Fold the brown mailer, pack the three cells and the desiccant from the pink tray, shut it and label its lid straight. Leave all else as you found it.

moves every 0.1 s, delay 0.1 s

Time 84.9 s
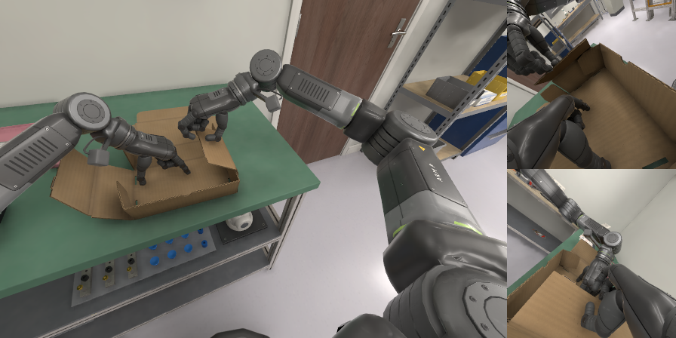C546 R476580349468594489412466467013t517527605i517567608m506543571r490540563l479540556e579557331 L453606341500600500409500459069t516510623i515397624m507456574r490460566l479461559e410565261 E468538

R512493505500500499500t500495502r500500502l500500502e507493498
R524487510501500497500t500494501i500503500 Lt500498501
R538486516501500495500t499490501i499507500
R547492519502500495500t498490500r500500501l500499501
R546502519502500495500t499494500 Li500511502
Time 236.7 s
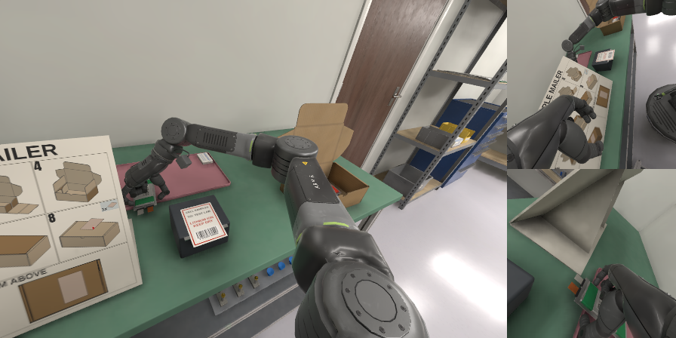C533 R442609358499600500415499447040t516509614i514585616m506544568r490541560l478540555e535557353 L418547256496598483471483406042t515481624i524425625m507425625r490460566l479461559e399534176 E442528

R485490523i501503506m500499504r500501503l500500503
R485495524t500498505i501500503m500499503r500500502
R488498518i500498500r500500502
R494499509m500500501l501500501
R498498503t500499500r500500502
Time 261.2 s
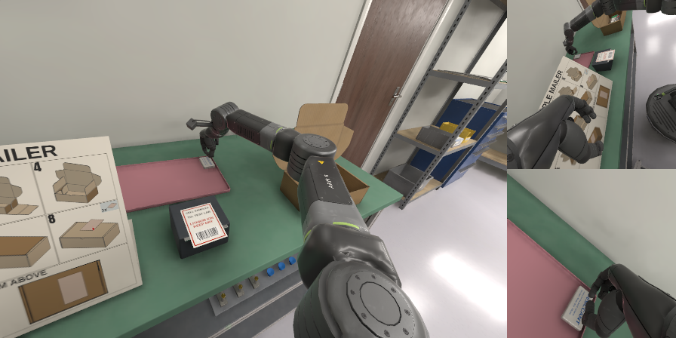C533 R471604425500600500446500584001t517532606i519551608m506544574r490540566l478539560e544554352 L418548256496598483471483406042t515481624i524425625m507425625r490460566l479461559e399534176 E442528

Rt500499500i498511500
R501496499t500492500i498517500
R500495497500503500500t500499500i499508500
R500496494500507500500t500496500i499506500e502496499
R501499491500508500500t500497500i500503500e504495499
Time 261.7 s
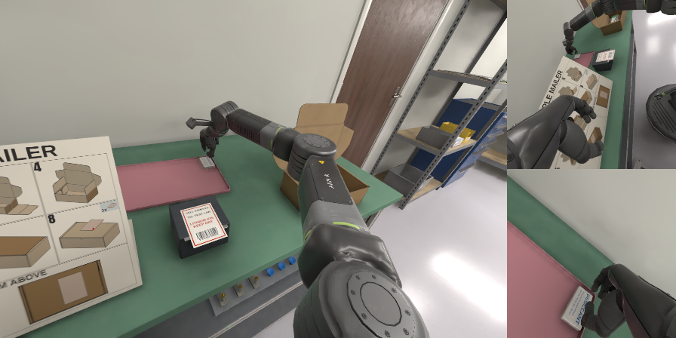C533 R471603424500600500448500585008t517530607i518564608m506544574r490540566l478539560e544554352 L418548256496598483471483406042t515481624i524425625m507425625r490460566l479461559e399534176 E442528

R502500492t500490501i499509499
R503502494t498487502i498513500
R502504495t497486507i497516508
R502504496t497485513i498517517
R501503496t499483515i499516515
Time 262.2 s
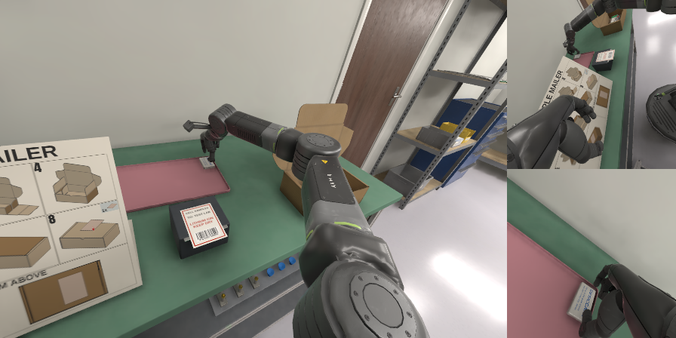C533 R472605422500600500453500588029t516517609i516578610m506544574r490540566l478539560e546553352 L417548256496598483471483406042t515481624i524425625m507425625r490460566l479461559e398534176 E442528

Rt501485510i501512508
Rt503492504
Rt501497501
R500499499t500498500
Rt499498500
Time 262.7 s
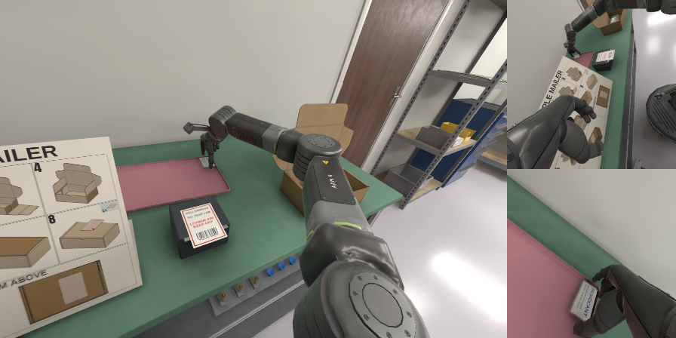C533 R472606421500600500453500588057t516498625i515597625m506544574r490540566l478539560e547554352 L417548256496598483471483406042t515481624i524425625m507425625r490460566l479461559e398534176 E442528

Rt499499500
hold
R500499498
R500501497
R501502497
R502501496
R503500494
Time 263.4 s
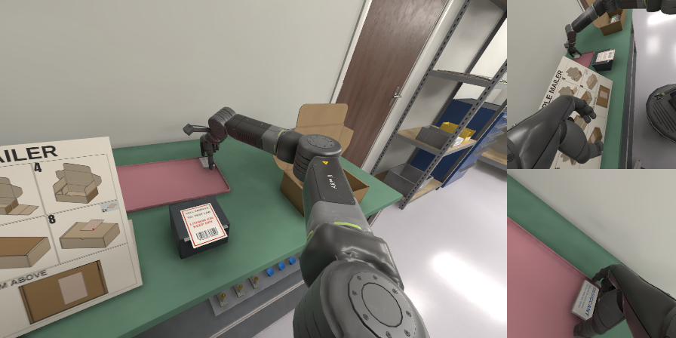C533 R472607421500600500453500588058t515497625i515597626m506544574r490540566l478539560e547554352 L417548256496598483471483406042t515481624i524425625m507425625r490460566l479461559e398534176 E442528

R503499491
R504498490
R504498489
R505498489
R504498489
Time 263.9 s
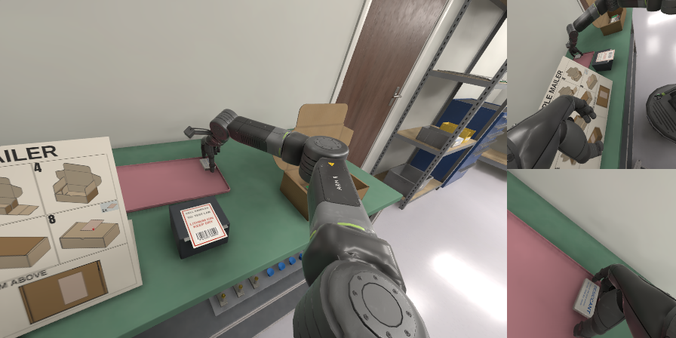C533 R474607417500600500453500588058t515497625i515597626m506544574r490540566l478539560e551554351 L417548256496598483471483406042t515481624i524425625m507425625r490460566l479461559e398534176 E442528

R503498491
R502498494
hold
hold
hold
R499499503500498500500
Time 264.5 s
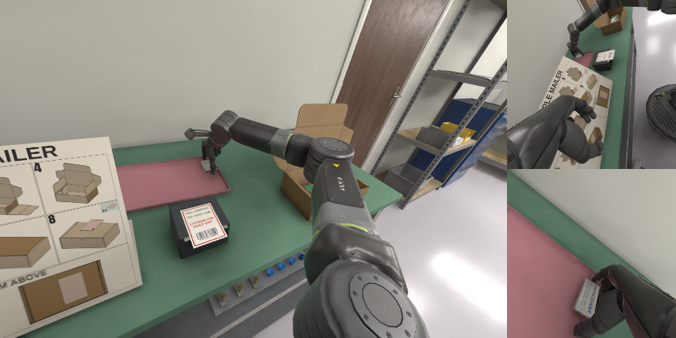C533 R475607415500600500453500588058t515497625i515597626m506544574r490540566l478539560e554554351 L417548256496598483471483406042t515481624i524425625m507425625r490460566l479461559e398534176 E442528

R498499507501496500500
R498501507
R499502503t500502500i500498500
R500504500t500503501i500497501
R500503499t500508501i500492501m501500498r500500498l501501498
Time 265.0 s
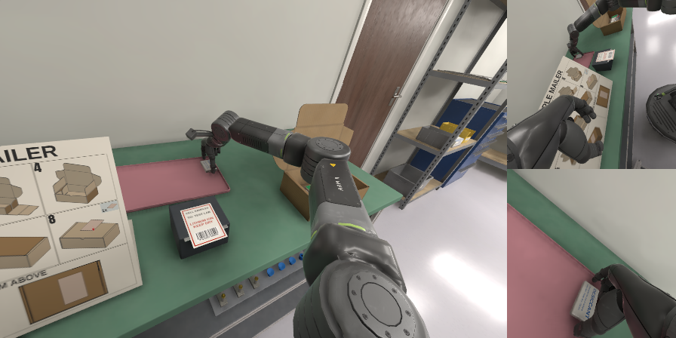C533 R474608417500600500450500587056t515498625i515595626m506544574r490540566l478539560e552555351 L417548256496598483471483406042t515481624i524425625m507425625r490460566l479461559e398534176 E442528

R500502499t499500500i500499500m501500500r501500500l501500500
Rt500504500i500496500m500500499r500500499l500500499
Rt500509500i500492500m500500497r500500497l500500498
Rl501500497
Rt500512500i500489500m500500497r500500497l501501497
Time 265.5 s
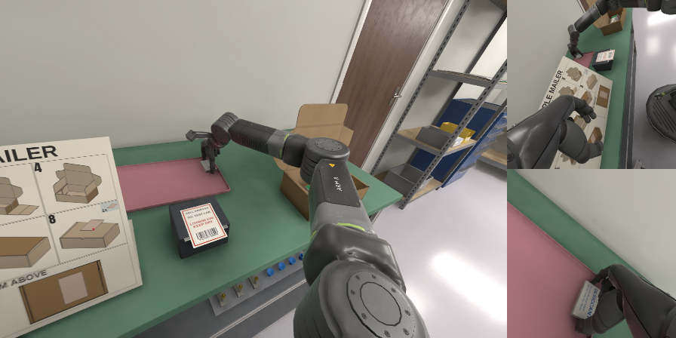C533 R474609417500600501450499587046t515504625i515587626m506544572r490540564l479539558e552555351 L417548256496598483471483406042t515481624i524425625m507425625r490460566l479461559e398534176 E442528

Rt500511500i500490500m500500497r500500497l501501498
R501500499t501512500i501489500m500500497l500500498
R501500499500500500500i501489499m500500497r500500497l500500498
R501498499t501512499m500500497l500500498
R500495499t500513499i500488499m500500497r500501497l500501498
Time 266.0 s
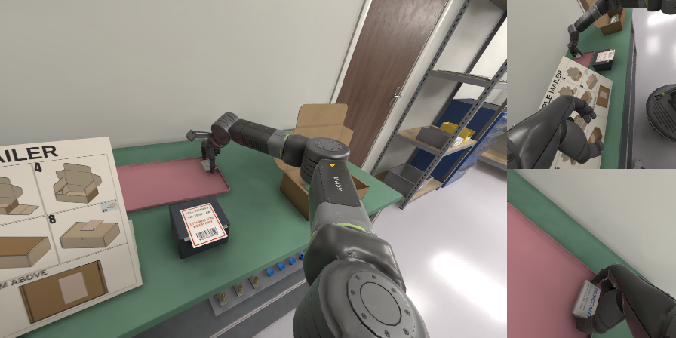C533 R474609417500600500450499587044t515506625i515586626m506544568r490540560l479540554e552555351 L417548256496598483471483406042t515481624i524425625m507425625r490460566l479461559e398534176 E442528

R500488499m500500497l500501498
R500481498
R501484498m500501498r499501499l500501499
R501491498
hold
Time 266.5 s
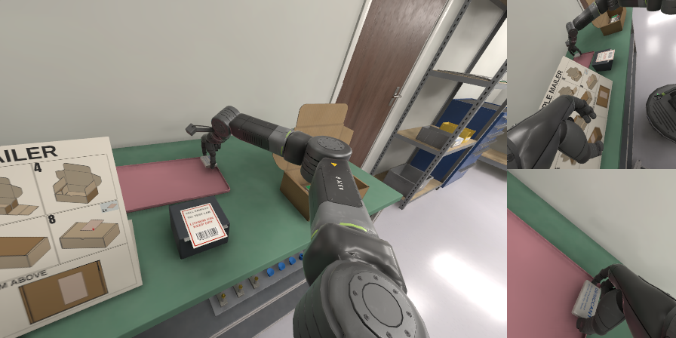C533 R474604417500600500450500587044t515506625i515586626m506545563r490541557l478541552e552554351 L417548256496598483471483406042t515481624i524425625m507425625r490460566l479461559e398534176 E442528

Rr500501499
hold
R504494494
R510487485
R520480473
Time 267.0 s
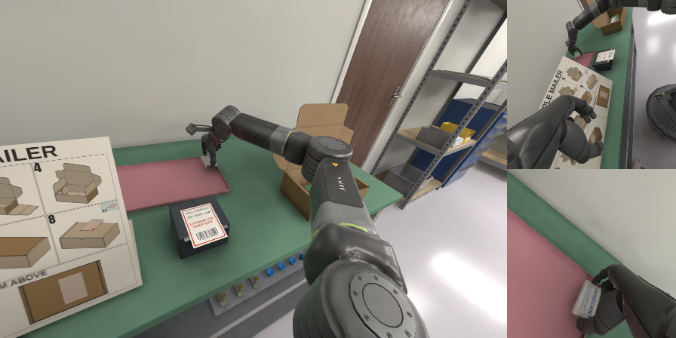C533 R475603416500600500450500587044t515506625i515586626m506545563r490542556l478542551e553554351 L417548256496598483471483406042t515481624i524425625m507425625r490460566l479461559e399534176 E442528

R529477460500501500500
R536479452
R538481449499501500500
R538484448499501500500
R539485446e545511474
